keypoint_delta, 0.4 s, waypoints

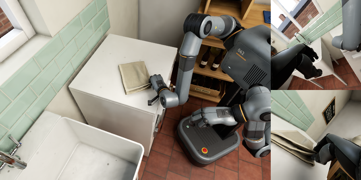R 85 784 648, -15 80 58, -21 -60 78, 0, tips 17 36 124, 24 53 125, 6 50 126, -14 43 56. L 248 622 305, -26 97 2, 96 26 -8, 38, tips 17 -19 124, 26 -74 125, 6 -74 125, -13 -40 67. Camera 825, -1 80 60, 100 2 0

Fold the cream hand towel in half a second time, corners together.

R498489491498491515498489513t503531486i499482492m500483489r500499500 L500500500t500500500i500500500m500500500r500500500
